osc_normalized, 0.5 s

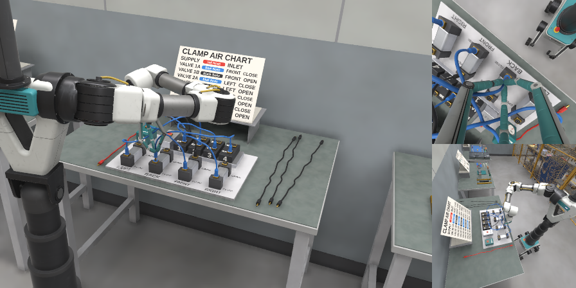R 466 -216 960, 9 -17 -98, 4 99 -17, 3, tips 0 -8 200, 5 3 199, -8 5 200. Base. Camera -934 -678 1803, 86 14 -48, 18 -98 5

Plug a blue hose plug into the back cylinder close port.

[-0.007, 0.002, -0.022, 0.000, 0.000, 0.000, 1.00, 0.000, 0.000, 0.000, 0.000, 0.000, 0.000, 0.000, 0.000, 0.000, 0.000, 0.000, 0.000]
